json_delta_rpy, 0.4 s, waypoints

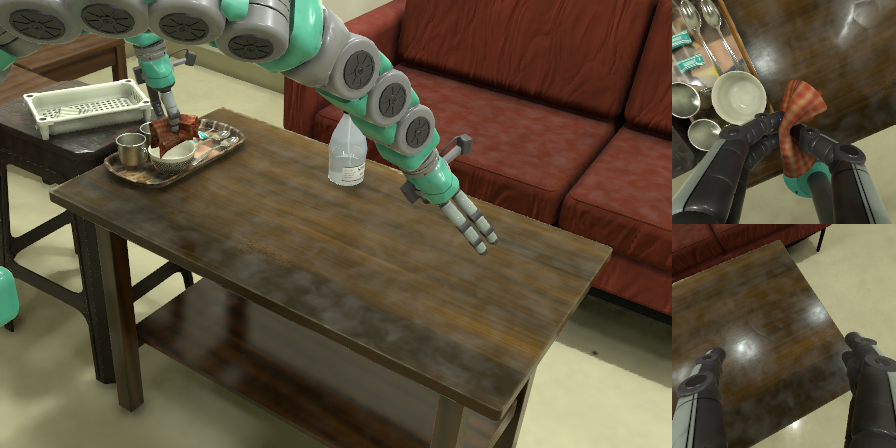R 668 -665 200, 52 -26 -82, -44 -90 0, 126, tips 0 -75 146, 12 74 146, -12 74 147. L 716 -28 156, 14 -12 -98, -49 -87 4, 0, tips 0 13 144, 12 -4 147, -12 -2 145. Camera -344 -1029 859, 73 42 -54, 53 -85 6

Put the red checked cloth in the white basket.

{"right": {"position": {"x": -0.1, "y": -0.2, "z": 0.1}, "thumb": {"thumb_x": 0.0, "thumb_y": -0.5, "thumb_z": 0.1}, "index": {"index_x": 0.0, "index_y": 0.3, "index_z": -0.1}, "middle": {"middle_x": 0.0, "middle_y": -0.6, "middle_z": -0.8}}, "left": {"position": {"x": 46.2, "y": 151.6, "z": 1.1}, "rotation": {"roll": 3.0, "pitch": 3.2, "yaw": 0.1}, "thumb": {"thumb_x": 0.0, "thumb_y": -28.0, "thumb_z": -15.2}, "index": {"index_x": 0.0, "index_y": 24.1, "index_z": -14.1}, "middle": {"middle_x": 0.0, "middle_y": 20.9, "middle_z": -11.6}}}
